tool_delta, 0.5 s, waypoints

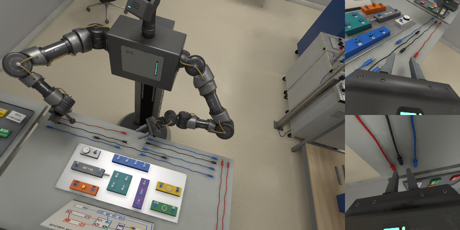R -515 1114 634, -48 87 12, -24 0 -97, 22. L -24 1091 561, -81 50 -29, -34 0 94, 39. Base. Camera 1986, 13 83 54, 99 -16 0

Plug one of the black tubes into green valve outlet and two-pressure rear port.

R527500524500500500500 L500500500 B500500500
